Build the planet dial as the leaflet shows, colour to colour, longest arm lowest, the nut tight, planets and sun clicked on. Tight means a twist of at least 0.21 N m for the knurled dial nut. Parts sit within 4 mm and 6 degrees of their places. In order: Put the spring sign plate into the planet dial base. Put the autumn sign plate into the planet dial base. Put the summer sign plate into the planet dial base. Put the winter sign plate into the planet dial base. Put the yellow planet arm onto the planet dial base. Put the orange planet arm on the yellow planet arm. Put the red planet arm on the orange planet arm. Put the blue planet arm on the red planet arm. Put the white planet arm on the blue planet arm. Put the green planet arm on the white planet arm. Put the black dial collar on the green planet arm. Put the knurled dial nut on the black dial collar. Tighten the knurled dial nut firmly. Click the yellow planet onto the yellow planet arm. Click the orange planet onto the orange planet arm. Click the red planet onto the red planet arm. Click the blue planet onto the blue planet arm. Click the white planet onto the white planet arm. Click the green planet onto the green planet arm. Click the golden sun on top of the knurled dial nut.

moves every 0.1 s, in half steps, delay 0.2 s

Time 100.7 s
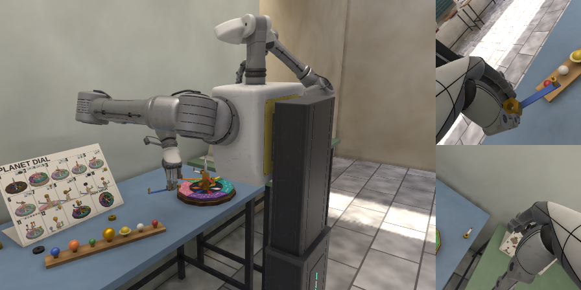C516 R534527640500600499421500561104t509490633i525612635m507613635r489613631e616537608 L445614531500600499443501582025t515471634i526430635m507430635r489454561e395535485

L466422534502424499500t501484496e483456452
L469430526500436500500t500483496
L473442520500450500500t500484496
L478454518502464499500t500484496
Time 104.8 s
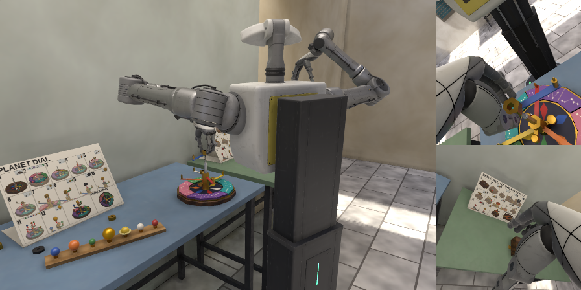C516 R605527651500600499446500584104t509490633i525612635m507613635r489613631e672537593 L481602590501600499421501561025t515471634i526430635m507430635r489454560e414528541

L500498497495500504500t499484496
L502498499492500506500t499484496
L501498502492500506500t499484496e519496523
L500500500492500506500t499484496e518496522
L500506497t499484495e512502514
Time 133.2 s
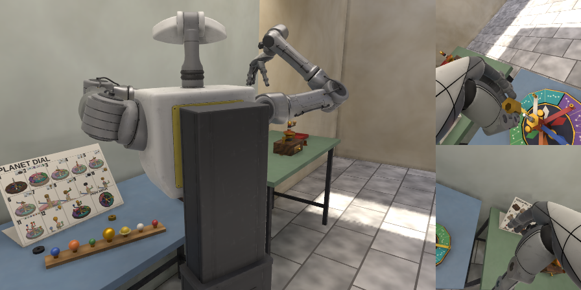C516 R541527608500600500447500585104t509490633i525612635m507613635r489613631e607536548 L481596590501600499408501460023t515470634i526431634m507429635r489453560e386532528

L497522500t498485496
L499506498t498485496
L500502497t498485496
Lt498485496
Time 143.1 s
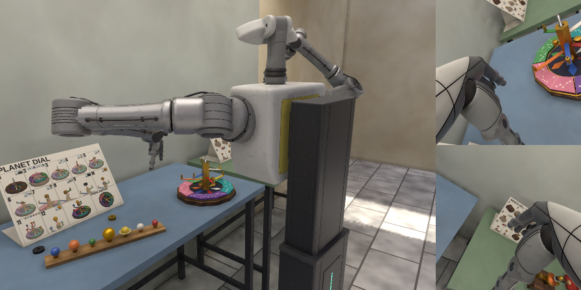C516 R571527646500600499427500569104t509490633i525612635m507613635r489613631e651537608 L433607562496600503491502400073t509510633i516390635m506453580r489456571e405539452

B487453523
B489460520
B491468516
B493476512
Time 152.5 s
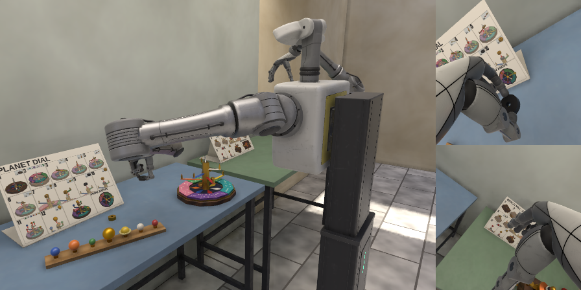C516 R580527664500600499420500560104t509490633i525612635m507613635r489613631e662537632 L425614544497600501590503456017t516472622i518426623m507452570r489455562e436553444

L590470576500510500500e491508596
L591470581502510499500e496504605
L591472578502510499500
L593474574500510500500
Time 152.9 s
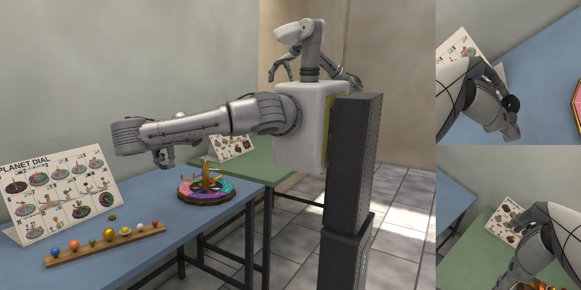C516 R580527664500600499420500560104t509490633i525612635m507613635r489613631e662537632 L442609559497600501586503449017t516472622i518426623m507452570r489455562e434554464

L594476573500510500500
L593478574500510500500e522498611
L587484570499510498500e527496605
L581492563502508499500e531502594
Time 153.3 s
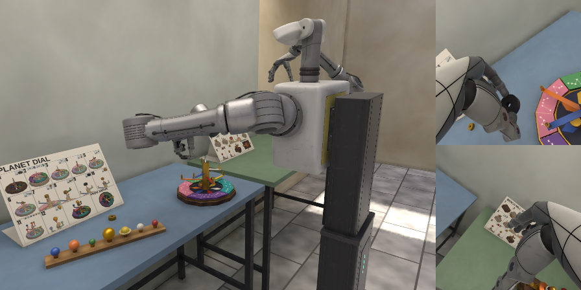C516 R580527664500600499420500560104t509490633i525612635m507613635r489613631e662537632 L464604578497600501582503442017t516472622i518426623m507452570r489455562e437555488

L565504547502506499500
L548514533
L524514516
L508512504
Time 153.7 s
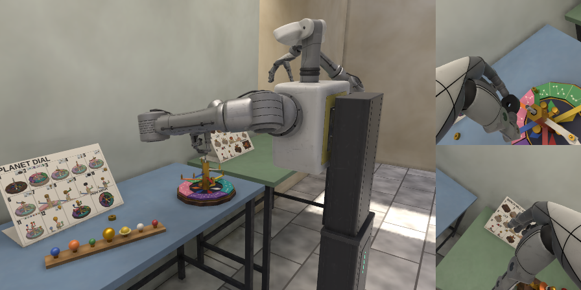C516 R580527664500600499420500560104t509490633i525612635m507613635r489613631e662537632 L477604589498600500579502439017t516472622i518426623m507452570r489455562e443557504

L502506496
L502504496
hold
hold
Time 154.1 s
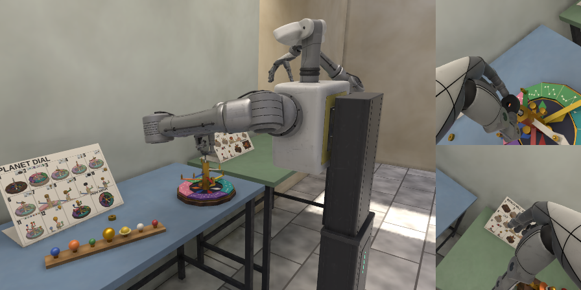C516 R580527664500600499420500560104t509490633i525612635m507613635r489613631e662537632 L479606590498600501579502439017t516472622i518426623m507452570r489455562e444558505

hold
hold
L499498496
hold
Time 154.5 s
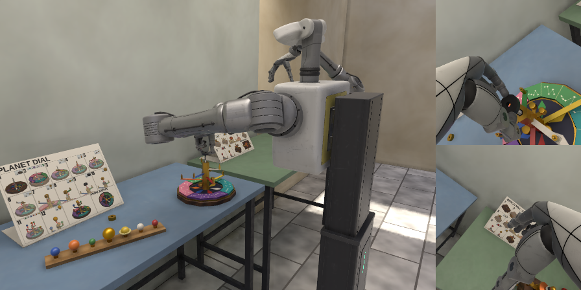C516 R580527664500600499420500560104t509490633i525612635m507613635r489613631e662537632 L479607591498600501579502439017t516472622i518426623m507452570r489455562e444558505

L499498496
L498498494
hold
hold
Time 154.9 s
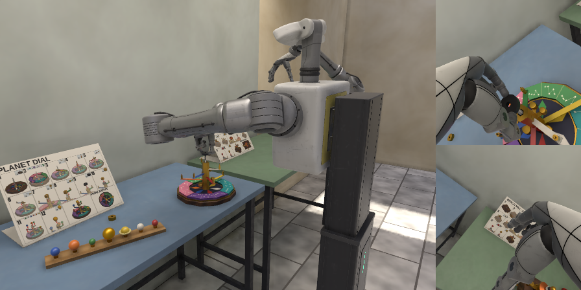C516 R580527664500600499420500560104t509490633i525612635m507613635r489613631e662537632 L479607590498600501579502439017t516472622i518426623m507452570r489455562e444558504

hold
L500498497501502502500
L502498499
L503502497
L502508496
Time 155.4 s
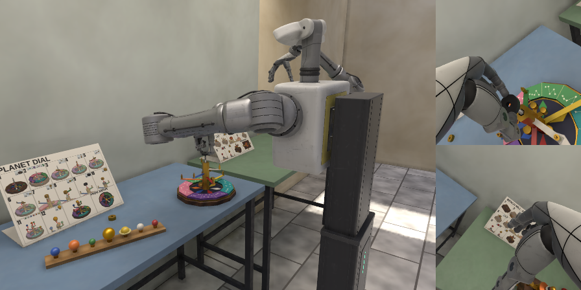C516 R580527664500600499420500560104t509490633i525612635m507613635r489613631e662537632 L479607590498600501578503438017t516472622i518426623m507452570r489455562e444558504

L502514496
L500520497
L500522497
L502524496
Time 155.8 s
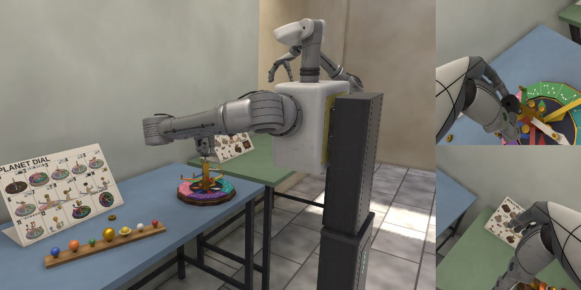C516 R580527664500600499420500560104t509490633i525612635m507613635r489613631e662537632 L479610590498600501579503438017t516472622i518426623m507452570r489455562e444561504

L502522496
L502520496e503508500
L502514496e503502503
L502506499
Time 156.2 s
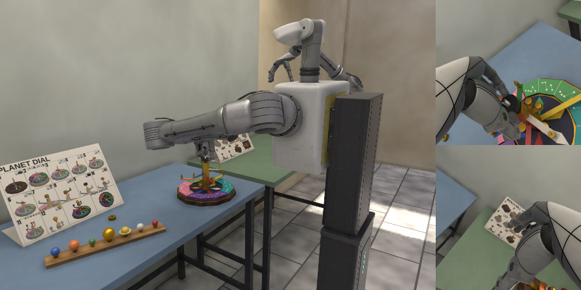C516 R580527664500600499420500560104t509490633i525612635m507613635r489613631e662537632 L479616590498600501579503438017t516472622i518426624m507452570r489455562e445563504

hold
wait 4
L503498497
hold
hold
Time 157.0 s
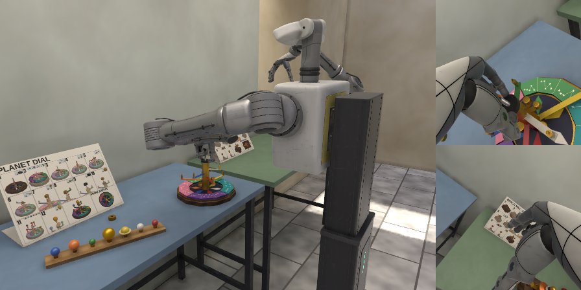C516 R580527664500600499420500560104t509490633i525612635m507613635r489613631e662537632 L479616590498600501579503438017t516472622i518426624m507452570r489455562e445564504

L503498497t500497499i500504499
Lt500499500i500501500
Lt500501500i501500500
Li500499500
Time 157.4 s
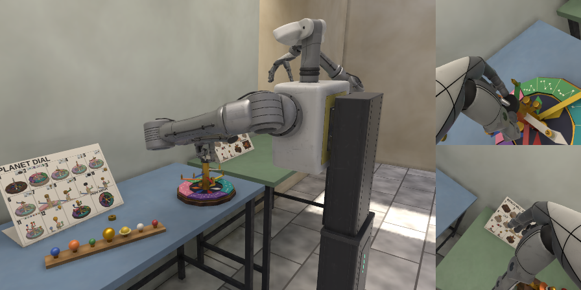C516 R580527664500600499420500560104t509490633i525612635m507613635r489613631e662537632 L480616590498600501578503438017t516472622i517425624m507452570r489455562e445564504

Lt500502500
Li500499500
Lt500503500i500497499
Lt499506500i499494499m500501503r500501503
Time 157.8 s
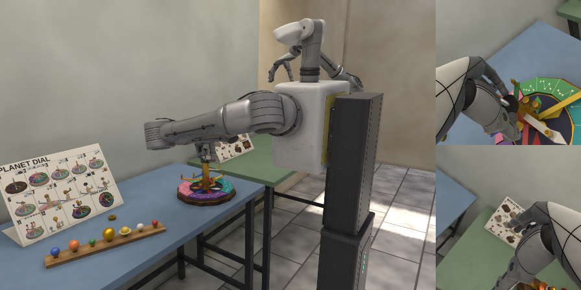C516 R580527664500600499420500560104t509490633i525612635m507613635r489613631e662537632 L480616590498600501578503438020t516473622i517424624m507452570r489455562e445564504

Li499496500m500501506r500501505
Lm500500507r500501506
L500496497m500500506r500501505
L499478496i500501500m500500504r500500504
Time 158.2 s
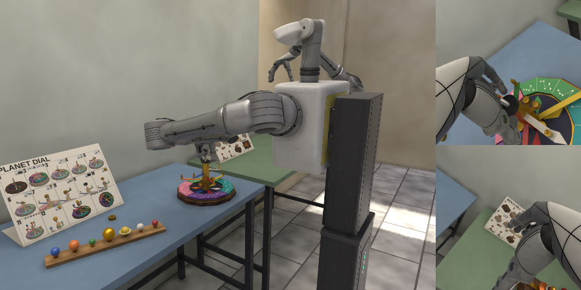C516 R580527664500600499420500560104t509490633i525612635m507613635r489613631e662537632 L480616590498600501578503438027t515479622i517419624m507453575r489456567e445564504

L499464496m500500503
L500472497m500500502
L502488496
hold
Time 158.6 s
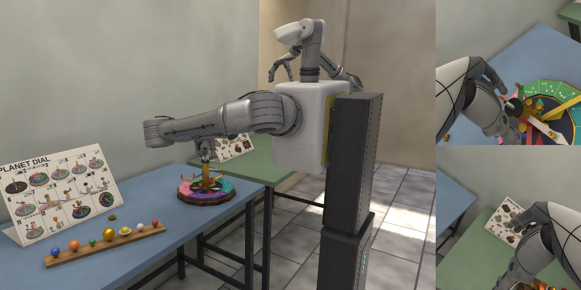C516 R580527664500600499420500560104t509490633i525612635m507613635r489613631e662537632 L479611590498600501578503438027t515479622i517419624m507453580r489456571e444561504

L500498497
hold
Lt499502503i500496504m500500505
Lt498510509i502486510m499498522
Lt495522511i506475511m498476544
Lt495525508i506478507m500443548
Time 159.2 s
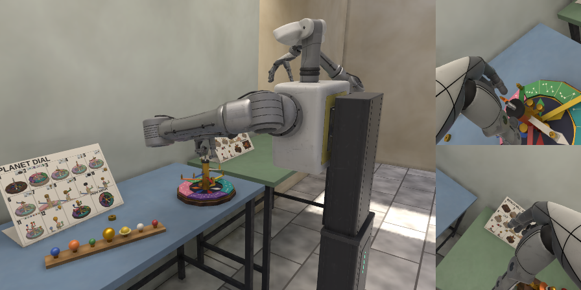C516 R580527664500600499420500560104t509490633i525612635m507613635r489613631e662537632 L480611590498600501578503438033t514482626i517414629m506454587r489456571e444561504

Lt497520502i506484501m501439531
Li504494500m502463512
Lt499505499i503496499m501482500
hold
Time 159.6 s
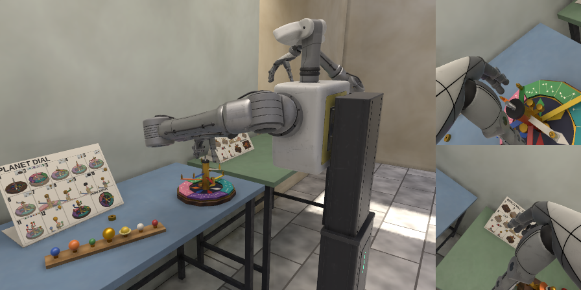C516 R580527664500600499420500560104t509490633i525612635m507613635r489613631e662537632 L480611590498600501578503438101t509508634i524389635m506394636r489456571e444561504

L495496494t500497500i501501500m500500499
L472486479t501492501i500503500m500507500
L447480461t502490500i500505499m500511500
L419488443t502490500i500505499m500511500e465476417
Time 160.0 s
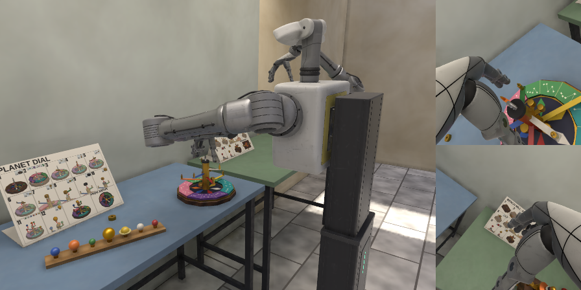C516 R580527664500600499420500560104t509490633i525612635m507613635r489613631e662537632 L477610589498600501578503438097t509506634i525394637m507392635r489456571e443560502

L400502433t502490500m500511500e465478399
L393512428t502490500i500505499m500511500e471486387
L396518428t502489500i500508499m500511500e480494389
L399522428t502489500i500510500m500511500e488492395
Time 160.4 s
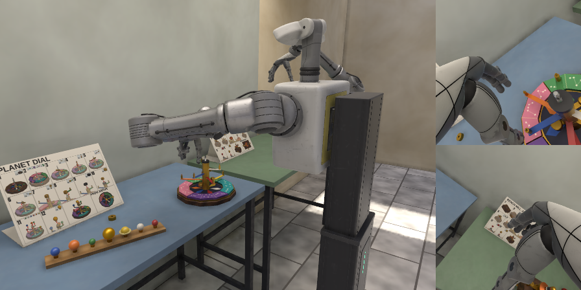C516 R579527663500600499420500560104t509490633i525612635m507613635r489613631e662537632 L454610574498600501578503438071t512492634i525401636m507408635r489456571e436556480

L397524430t502489500i500510500m500510500e494488399
L397526430t500497500i500511500m500505500
L399532428t500498500i500510500m500503500
L397534430t500498500i500505500
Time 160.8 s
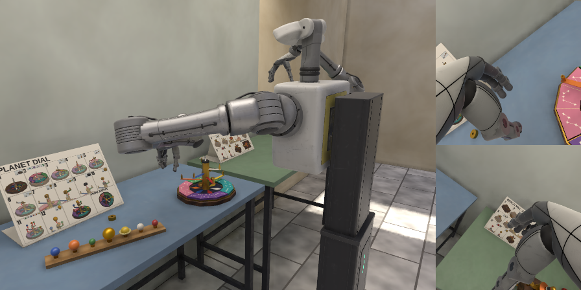C516 R580527664500600499420500560104t509490633i525612635m507613635r489613631e662537632 L435615561498600501578502438050t513481634i525413635m507418635r489456571e434554458

L397534432i500503500e509490433
L397534432t500498500m500502500
L398536431t500495499i500504499m500504499r500500498
L400540433t500501500i501500500m501500500r500500501
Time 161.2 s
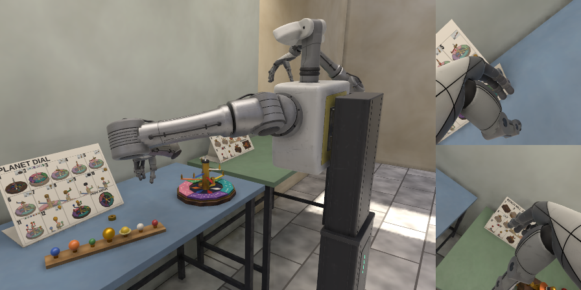C516 R580527664500600499420500560104t509490633i525612635m507613635r489613631e662537632 L410624545498600501578502438044t514480634i525419635m507420635r489456571e436552442

L405542436t500496500i500502500m500501500r500501500e508502472
L419542443t500501501i500499501m500498501r500500501
L436542454
L456542469i500499500
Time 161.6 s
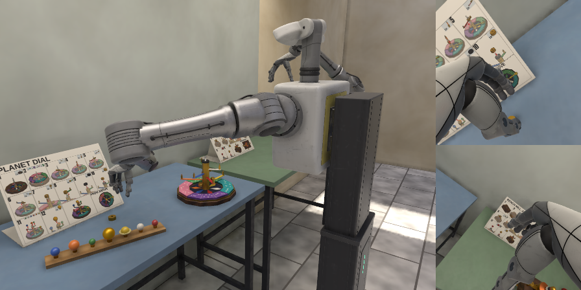C516 R580527664500600499420500560104t509490633i525612635m507613635r489613631e662537632 L393632533498600501578502438041t514477634i525421635m507421635r489457571e438553435

L473538481t500501500
L490524491
hold
L500498497
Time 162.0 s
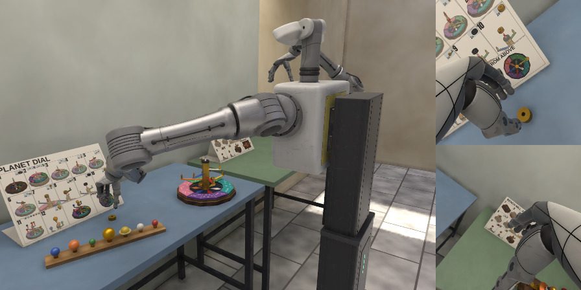C516 R579527664500600499420500560104t509490633i525612635m507613635r489613631e662537632 L386640529498600501578502438043t514479634i525420635m507420636r489456571e439557435

hold
L500502497
L500520500
L501538502
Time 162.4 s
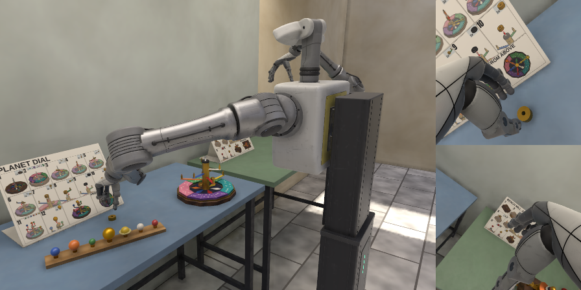C516 R580527664500600499420500560104t509490633i525612635m507613635r489613631e662537632 L386640529498600501578503438043t514479634i525420635m507420636r489456571e439557435

L503544500
L502544496
L500534497
L502524499t500498500i500502500m500502500
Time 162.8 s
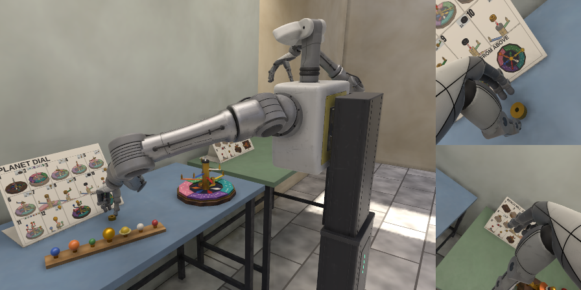C516 R579527664500600499420500560104t509490633i525612635m507613635r489613631e662537632 L385649529498600501578502438043t514479634i525420635m507420636r489456571e440563437

L500512500t501495500i500505500m500506500e499506511
L502506499t501491500i500508500m500509500
Lt502489500i500510500m500511500
Lt501491500i500505500m500506500
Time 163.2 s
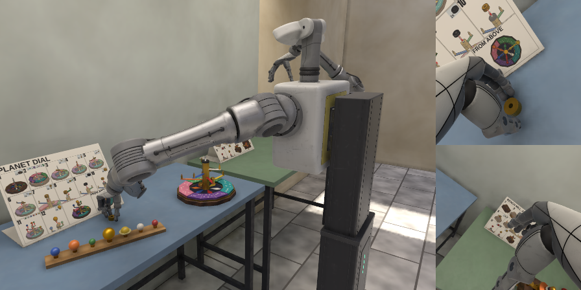C516 R580527664500600499420500560104t509490633i525612635m507613635r489613631e662537632 L385653529498600501578502438031t515473634i525426635m507427636r489456571e440565438

Lt501497500i500505500m500501499
Lt500498499i500501499m500503498
L502496499t501492497i499504498m500507497r500500498
L500490500t501489497i499505499m500508498r500500497
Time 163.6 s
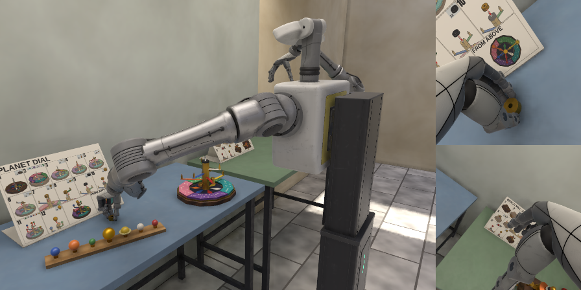C516 R580527664500600499420500560104t509490633i525612635m507613635r489613631e662537632 L385653529498600501578503438024t515470634i526430636m507429635r489456571e440566438

L504478502t501489497r500500497
L526454515t501489497r500500497
L550432529t501489498r500500497
L573424544t501488497i500504498r500500497
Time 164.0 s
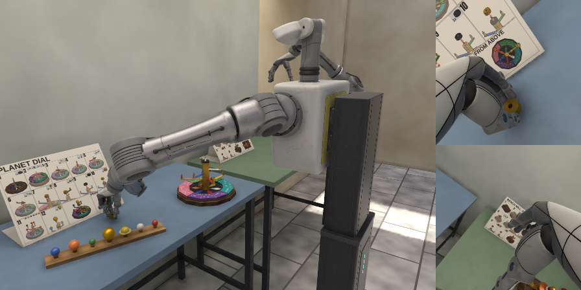C516 R579527664500600499420500560104t509490633i525612635m507613635r489613631e662537632 L387648531498600502578503438022t515469634i525431635m507430636r489456568e439563437

L589426556t501487496i499505498m499508497r500500497e488474520
L595432561t501485496i499506498r500499497e487480531
L595436561t501485495m499509496r500499497e488488539
L597440560t501485495r500499497e487490547
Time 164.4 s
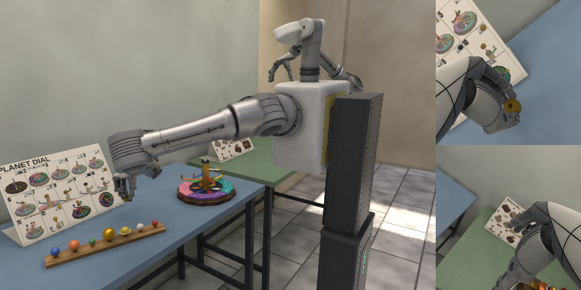C516 R580527664500600499420500560104t509490633i525612635m507613635r489613631e662537632 L405633542497600502579503438022t515468634i525431635m507430636r489456564e438558439

L600442560t501485495r500499498e487494560
L601442562t501485496e488496567
L599442563t501485496r499498499e489492577
L599448563t500485496e491492586
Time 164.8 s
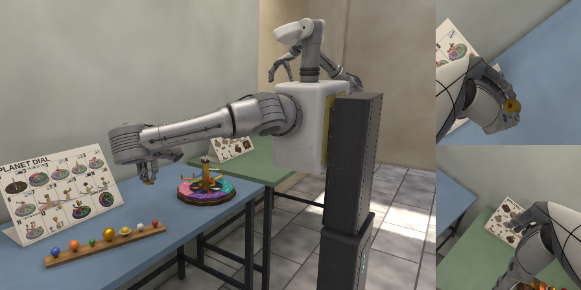C516 R580527664500600499420500560104t509490633i525612635m507613635r489613631e662537632 L428619557497600502579503438021t516468633i525431635m506431635r489454561e435556450

L601450562t500485496
L601450562t500485496
L601450562t500485496m500508497
L601456562t500485496e512490612
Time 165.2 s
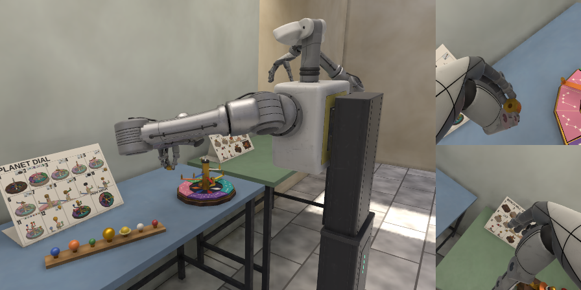C516 R580527664500600499420500560104t509490633i525612635m507613635r489613631e662537632 L446610569497600502579503438021t515469634i525431635m506431635r488453560e434556469

L602460563t500485496e522488620
L597468560t500485496e529490616
L592476554t500485496
L574490542500500500500t500485496
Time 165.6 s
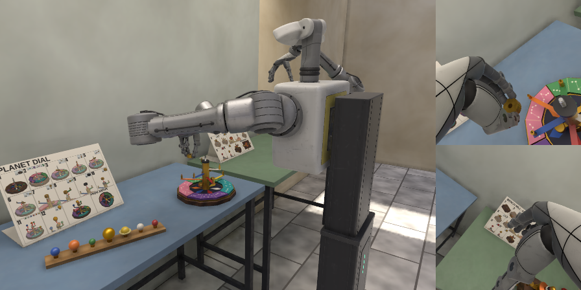C516 R580527664500600499420500560104t509490633i525612635m507613635r489613631e662537632 L468602583497600501579503438022t515469634i525431635m506431635r488453560e438554493

L553504529t500485496
L526512512t500485496
L507510502t500485496
L499506496t500485496
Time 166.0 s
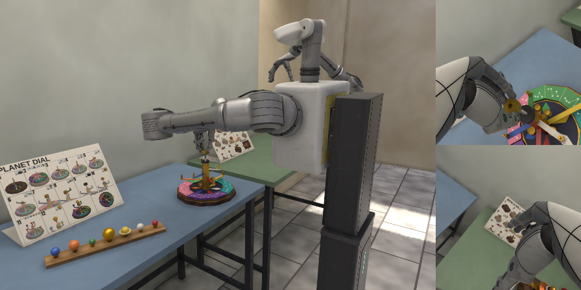C516 R580527664500600499420500560104t509490633i525612635m507613635r489613631e662537632 L480602590497600501579503438022t515468634i525431635m506431635r488453560e444556505

L500504497t500485496
Lt500485495
Lt499485495
Lt499485495
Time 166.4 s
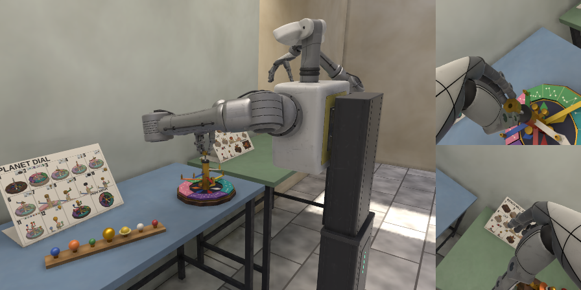C516 R580527664500600499420500560104t509490633i525612635m507613635r489613631e662537632 L480604590497600501579503438021t515468634i525431635m506431635r488453560e444557505

Lt499485496
Lt499485496
Lt499485496
Lt499485496
L500500497t499485496
L499502498t499485496
L500506497t499485496
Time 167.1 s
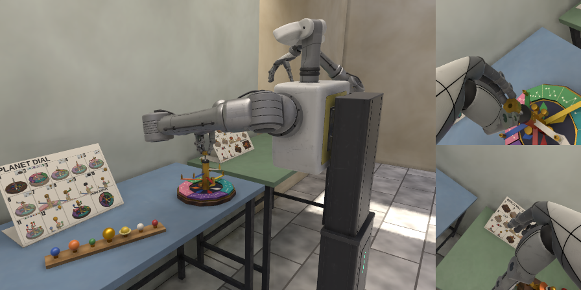C516 R580527664500600499420500560104t509490633i525612635m507613635r489613631e662537632 L480604590497600501579503438022t515468634i525431635m506431635r488453560e444557505

L500510497t499485496
L500516497t499485496
L502518496t499485495
L502516496t499485495
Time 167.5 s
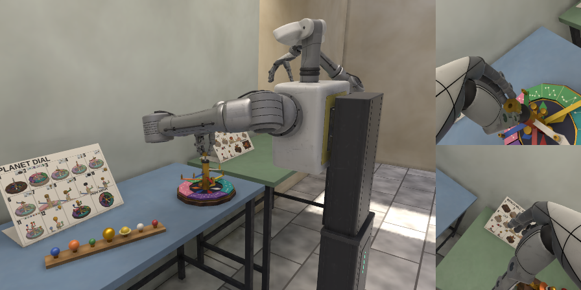C516 R580527664500600499420500560104t509490633i525612635m507613635r489613631e662537632 L479606590497600501579503438022t515468634i525431635m506431635r488453560e444558505

L501514494t499485495
L500510497t498485496
L500506497500524500500t498485496e489490481
L500500497500566500500t498486496i499507498
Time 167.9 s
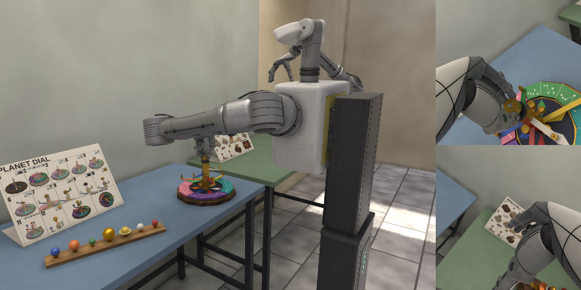C516 R580527664500600499420500560104t509490633i525612635m507613635r489613631e662537632 L479609590497600501579503438021t516468633i525431635m506430635r488453560e444561504

L501500494500596500500t498485496i499506498e462462423
L499500493502608499500t498485496
L499500496500610497500t498485496
L499500496500610497500t498486496e482420463
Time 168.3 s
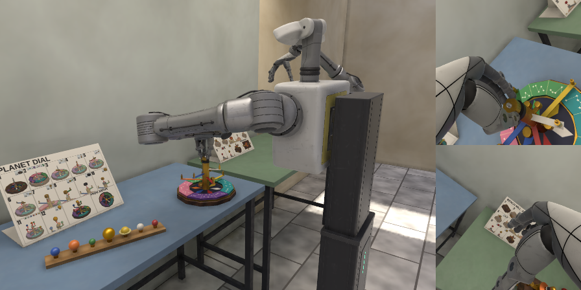C516 R580527663500600499420500560104t509490633i525612635m507613635r489613631e662537632 L480610591497600501538502408021t516468634i525431635m506430635r488453560e438553491

L499500496502600496500t498486496
L500500497502580496500t498486496e506390523
L497500497500566497500t498485496e515408540
L496498498500564500500t498485496e512472537
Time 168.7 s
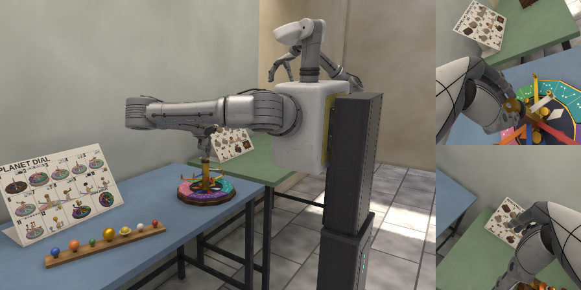C516 R580527664500600499420500560104t509490633i525612635m507613635r489613631e662537632 L480610591500600502458502409021t515468634i525432634m506431635r488453560e436533489

L497500500500570500500t498485496
L499500498499580498500t497485496
L499500498499590498500t497485496
L499500498499600498500t497485496
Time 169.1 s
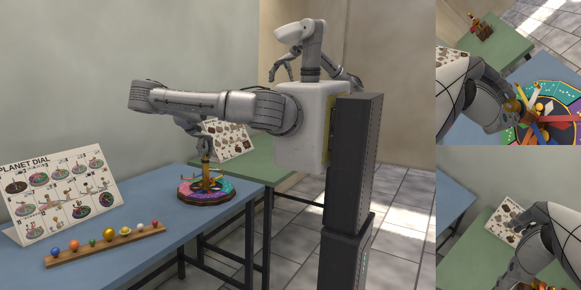C516 R580527663500600500420500560104t509490633i525612635m507613635r489613631e662537632 L480610591501600502418502443021t515468634i525431635m506431635r488453560e438535495

L500500500499606498500t497486495e546542599
L500500500497608500500t497486495
L500500500498610501500t497486495
L502498499498610501500t497486496e570506603
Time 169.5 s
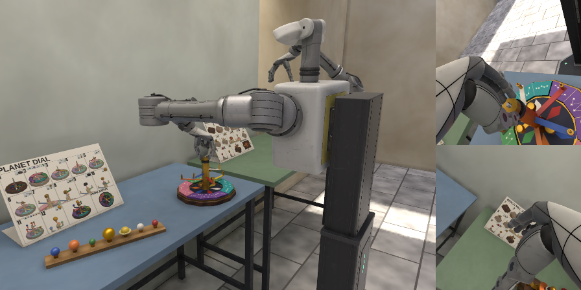C516 R580527664500600499420500560104t509490633i525612635m507613635r489613631e662537632 L480610590503600501401503515021t516468633i525431635m506430635r488453560e446544512

L503498500497610503500t497486496e574486595
Re500498500 L504498499498608504500t497486496e574454589
L504498499498584504500t498493498i500503499m500504499e561444567
L503498497497542503500t500500499i499500500m500500501
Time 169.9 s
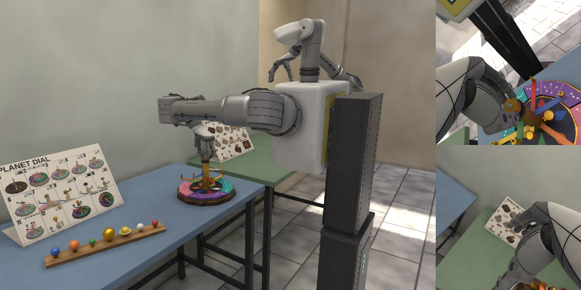C516 R579527664500600499420500560104t509490633i525612635m507613635r489613631e662537632 L480610590504600499435503576021t516468633i525431635m506430635r488453560e459540530

Lt500501500i500499500m500499500
hold
Lt500501500i500499500m500499499
Li500499500m500499500
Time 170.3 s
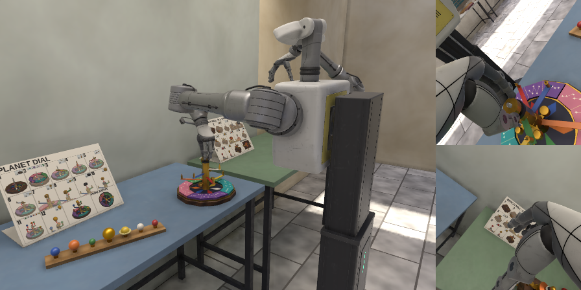C516 R580527664500600499420500560104t509490633i525612635m507613635r489613631e662536632 L480610590503600498458503591025t515470633i525430635m506429636r488453560e463536534

Lt499504500i500495500m500495500
Lt499506500i500493500m500494500r500502505
Lt499505501i500495501r501503507
Lr501503507
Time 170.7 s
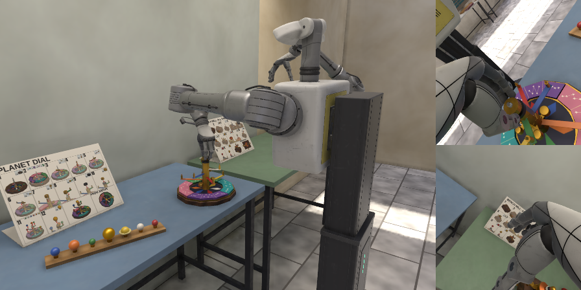C516 R580527664500600499420500560104t509490633i525612635m507613635r489613631e662536632 L481610590502600497458503591033t515474633i525425635m506425635r488453561e463536535

Lr500501506
Lr500501504
Lr500500503
hold
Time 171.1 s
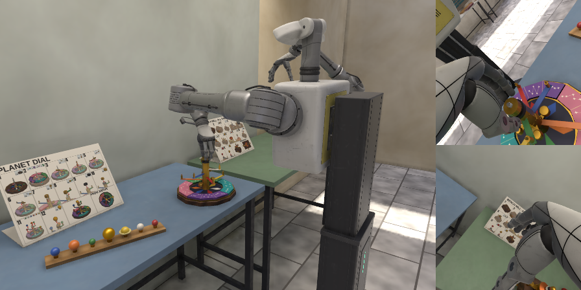C516 R580527664500600499420500560104t509490633i525612635m507613635r489613631e662536632 L480610590502600497458503591038t514477634i525423636m506422635r489456570e463536534

Lr500500501
Le501514502
Le499534498
Le496548493
